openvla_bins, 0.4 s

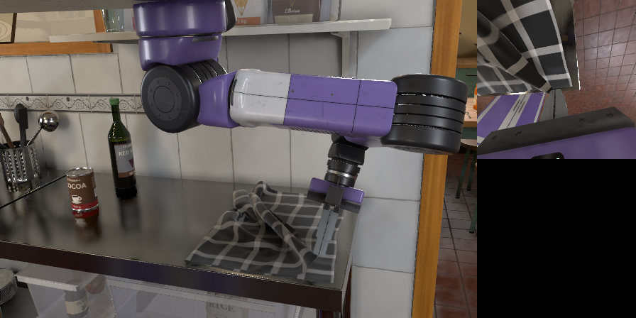R 173 192 951, -27 96 -1, 93 26 -26, 1. Camera 1416, -5 -95 -30

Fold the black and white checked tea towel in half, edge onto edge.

135 157 125 131 128 127 9
